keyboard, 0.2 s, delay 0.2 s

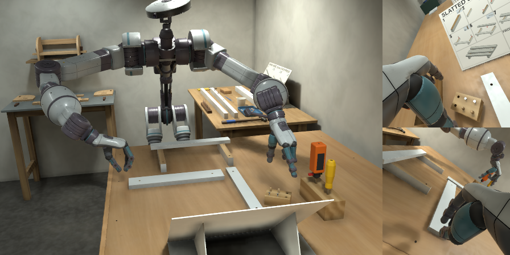R -305 617 1383, 19 98 3, 97 -20 16, 8, tips 22 44 154, 30 73 155, 6 72 154. L 310 558 1220, 0 100 0, -41 0 91, 85, tips 21 13 152, 22 -130 153, 8 -55 93. Base. Camera 1496, -1 31 95, 100 3 0

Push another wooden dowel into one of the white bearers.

L> f7 x23 thumb 0 -7 0 index 0 7 0
